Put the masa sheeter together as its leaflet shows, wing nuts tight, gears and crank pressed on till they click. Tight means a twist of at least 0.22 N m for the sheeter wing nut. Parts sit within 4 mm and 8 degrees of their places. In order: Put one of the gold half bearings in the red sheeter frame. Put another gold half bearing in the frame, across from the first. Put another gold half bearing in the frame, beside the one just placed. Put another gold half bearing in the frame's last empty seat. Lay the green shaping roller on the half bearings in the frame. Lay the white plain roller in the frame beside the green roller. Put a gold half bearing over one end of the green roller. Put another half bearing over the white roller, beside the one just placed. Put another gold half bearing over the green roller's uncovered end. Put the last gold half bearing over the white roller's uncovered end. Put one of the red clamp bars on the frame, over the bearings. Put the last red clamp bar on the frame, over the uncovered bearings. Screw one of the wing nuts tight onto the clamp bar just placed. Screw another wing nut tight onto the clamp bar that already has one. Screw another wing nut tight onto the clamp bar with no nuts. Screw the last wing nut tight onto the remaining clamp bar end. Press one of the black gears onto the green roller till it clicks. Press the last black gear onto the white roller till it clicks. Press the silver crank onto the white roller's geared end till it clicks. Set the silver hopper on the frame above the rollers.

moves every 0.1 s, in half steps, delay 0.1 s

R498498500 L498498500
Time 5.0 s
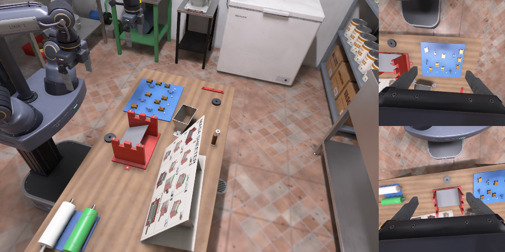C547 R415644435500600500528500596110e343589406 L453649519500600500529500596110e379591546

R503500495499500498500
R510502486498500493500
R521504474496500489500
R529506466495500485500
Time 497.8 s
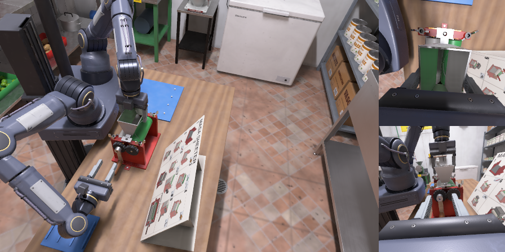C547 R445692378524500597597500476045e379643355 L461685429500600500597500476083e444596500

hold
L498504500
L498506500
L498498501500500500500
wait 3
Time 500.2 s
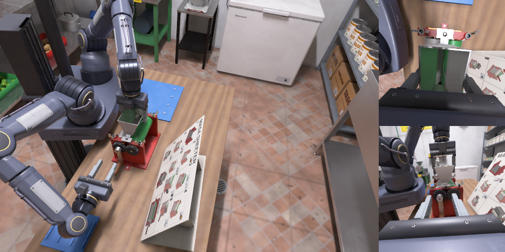C547 R445692378524500597597500476045e379643355 L461686429500600499597500476083e444596500

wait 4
L498496501
hold
L500494502
L500494502
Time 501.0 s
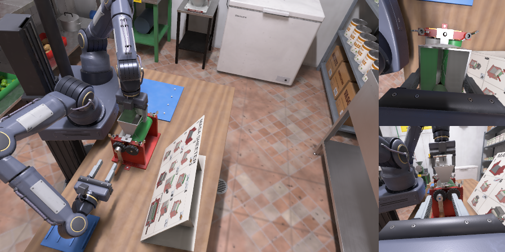C547 R445692378524500597597500476045e379643355 L461686429500600500597500476083e444596500

L499494504
hold
hold
hold
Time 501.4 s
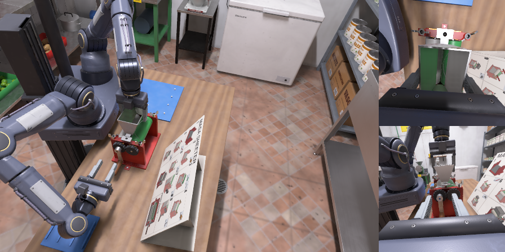C547 R445692378524500597597500476045e379643355 L461685429500600500597500476083e444596500

hold
L499498504
hold
L499500504
hold
L500500502
L500502502
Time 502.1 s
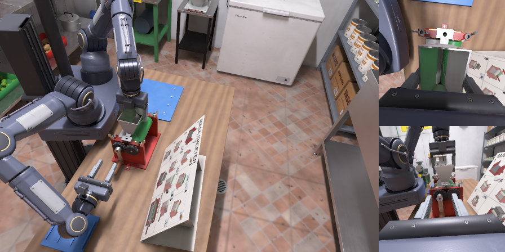C547 R445692378524500597597500476045e379643355 L461685429500600500597500476083e444596500

hold
L499500504
L499500504
hold
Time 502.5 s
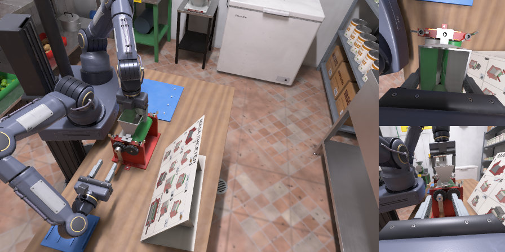C547 R445692378524500597597500476045e379643355 L461686429500600500597500476083e444596500

L499500504
L499500504
L499502504
hold
L499502504
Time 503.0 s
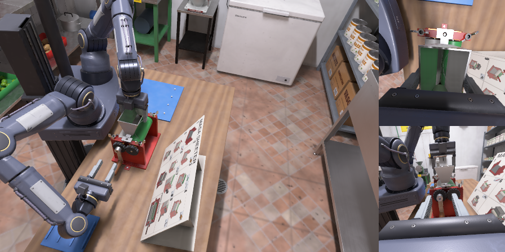C547 R445692378524500597597500476045e379643355 L461686429500600500597500476083e444596500

hold
L500500502
L500500502
hold
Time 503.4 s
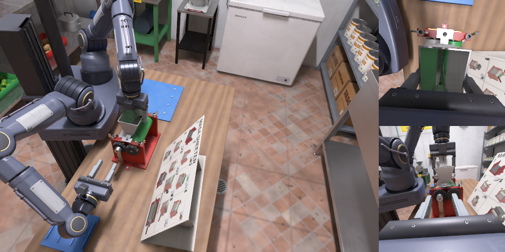C547 R445692378524500597597500476045e379643355 L462687429500600500597500476083e445597500

L498500501
L497500503
L497500503
L500500502
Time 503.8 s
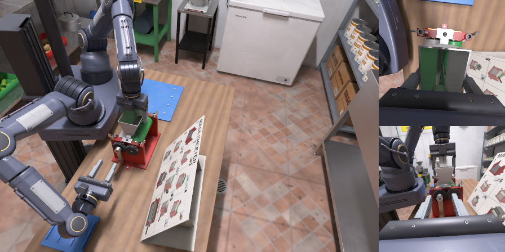C547 R445692378524500597597500476045e379643355 L461687429500600500597500476083e445597500

L500500502
L500500502
hold
L499502504
hold
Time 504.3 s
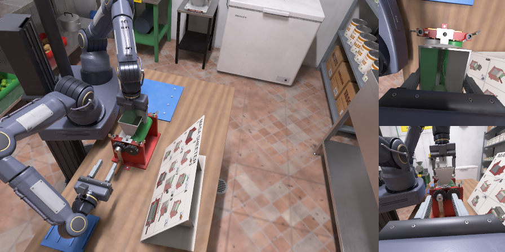C547 R445692378524500597597500476045e379643355 L461688429500600500597500476083e445597499

L499504504500500500500
hold
L500498502
L499496504
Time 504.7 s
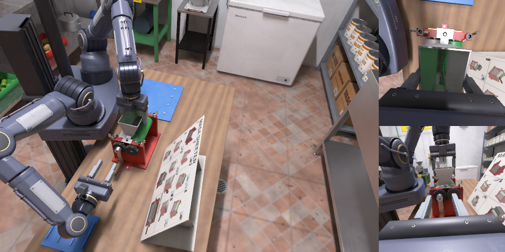C547 R445692378524500597597500476045e379643355 L461688429500600501597500476083e445597499

hold
hold
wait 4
L498500501
hold
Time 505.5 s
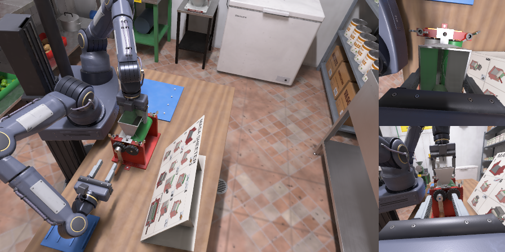C547 R445692378524500597597500476045e379643355 L461688429500600500597500476083e445597499

L498500501
L498500501
L498502500
hold
hold
L500498502500500500500
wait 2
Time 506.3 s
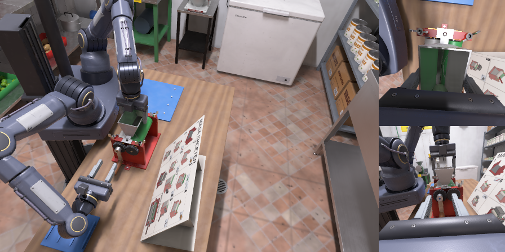C547 R445692378524500597597500476045e379643355 L461688429500600501597500476083e445597499

hold
L498500501500500500514
L498500501500500500512
hold
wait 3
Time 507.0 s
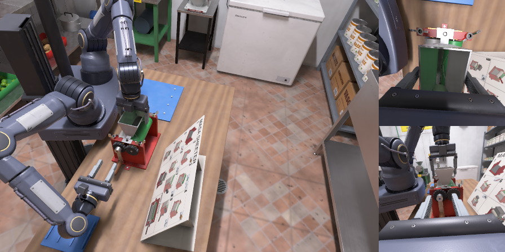C547 R445692378524500597597500476045e379643355 L461688429500600501597500476095e445597498

L500498502500500500513
hold
hold
hold
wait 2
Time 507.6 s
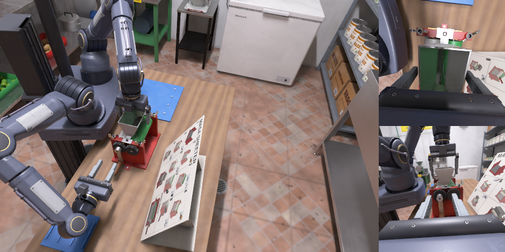C547 R445692378524500597597500476045e379643355 L461688429500600501597500476108e445597498

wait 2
L498496501
L498486501
L498474501498500500500
L498460501
L499452506
